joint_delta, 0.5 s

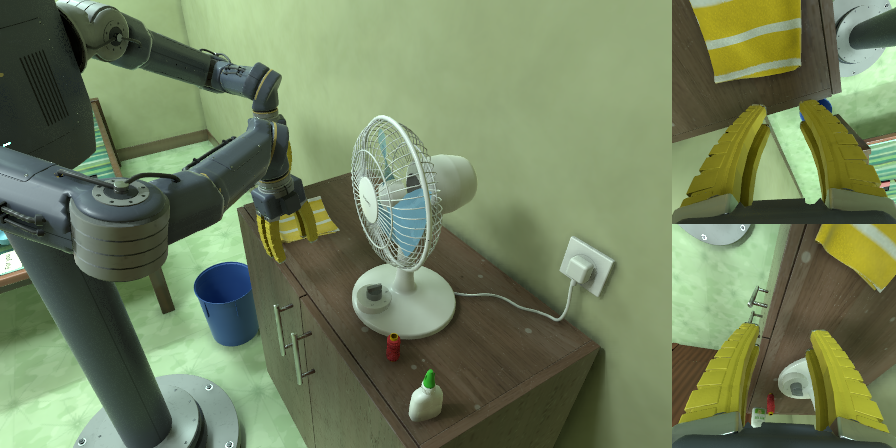R joints 77 0 -98 93 99 -96 -26, 505 147 885, 12 5 -99, 48 87 10, 63. L joints -10 62 0 136 105 -121 29, 325 416 881, 4 -6 -100, -79 -61 0, 41. Camera 868 -526 1485, -30 76 -58, 94 34 -3

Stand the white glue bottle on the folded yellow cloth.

R501616539531419523216499 L341520729455564507376499
